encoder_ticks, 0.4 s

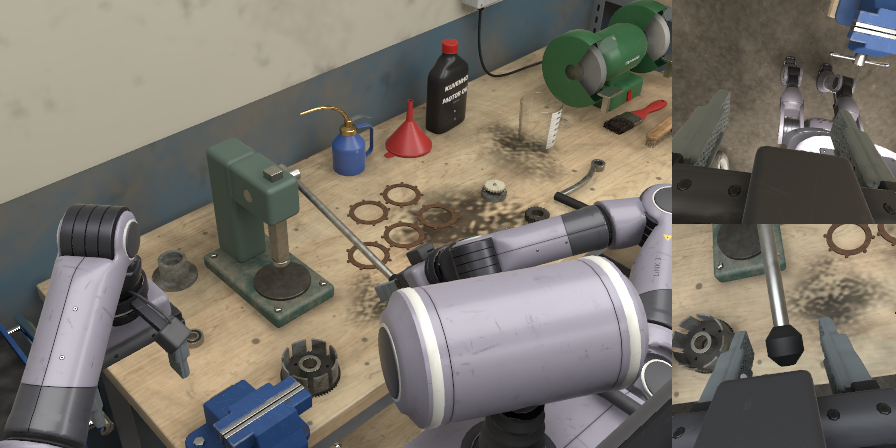R joints 120 63 -115 130 -125 66 -103, 487 -260 157, 74 0 -68, 0 -100 0, 62. L joints 144 41 -104 85 130 -115 48, 376 251 376, 0 0 -100, 0 -100 0, 94. Torso joints 379. Camera -240 466 1049, 62 -51 -60, -65 -76 -3
3411,2760,741,3522,629,2798,871,62,3686,2512,867,3011,3523,737,2594,94,379

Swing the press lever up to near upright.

3369,2755,727,3512,545,2771,906,22,3686,2512,867,3011,3523,737,2595,94,379
